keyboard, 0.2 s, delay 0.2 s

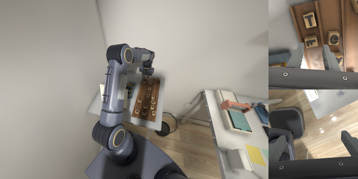R 530 249 -60, 0 100 0, 81 0 -59, 110. L 97 613 602, 0 100 -1, 86 0 -51, 36. Base. Head 36 52. Camera 1484, 0 79 62, 100 0 0

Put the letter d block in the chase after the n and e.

L> d18 f1 w4 e8
